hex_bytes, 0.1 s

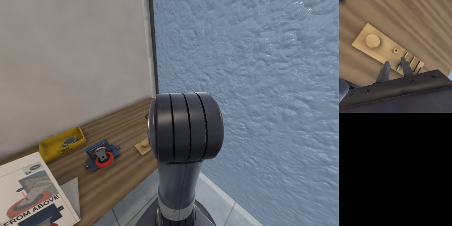R -70 512 471, -30 90 31, -5 -34 94, 32. Base. Camera 585, 0 61 79, 100 0 0

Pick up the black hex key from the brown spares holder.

75681F81D7BA8205F2B4D800800800
